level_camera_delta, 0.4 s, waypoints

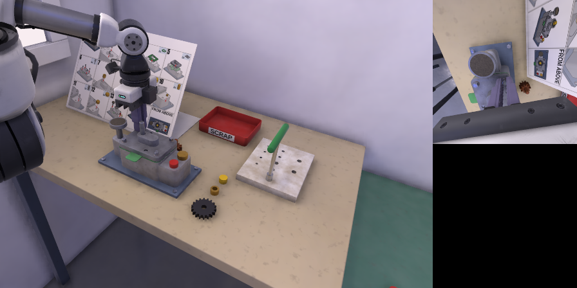R -168 417 651, 1 100 0, 37 0 93, 9. Base. Camera 517, 4 58 81, 100 -7 0

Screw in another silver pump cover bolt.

R499501500500602500499 B500500500
